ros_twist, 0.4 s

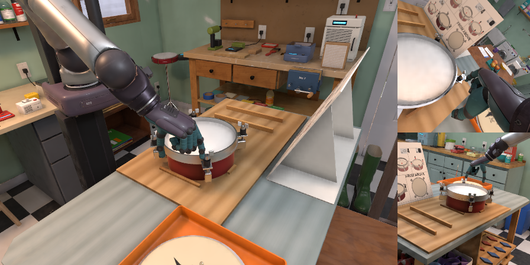R 633 -10 121, 0 0 -100, 77 64 0, 55, tips 15 0 124, 14 97 125, 6 44 74, -10 41 66, -21 39 60. Base. Camera 1039 -318 469, -64 58 -50, 69 72 -5

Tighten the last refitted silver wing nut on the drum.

twist: {linear: {x: -0.020, y: 0.016, z: 0.000}, angular: {x: 0.00, y: 0.00, z: 0.00}}
gripper: {position: 0.052}
thumb: {thumb_x: 0.000, thumb_y: 0.000, thumb_z: 0.000}
index: {index_x: -0.001, index_y: -0.004, index_z: -0.001}
middle: {middle_x: 0.000, middle_y: 0.000, middle_z: 0.000}
ring: {ring_x: 0.000, ring_y: 0.000, ring_z: 0.000}
little: {little_x: 0.000, little_y: 0.000, little_z: 0.000}
cmd_vel: {linear: {x: 0.000, y: 0.000}, angular: {z: 0.000}}
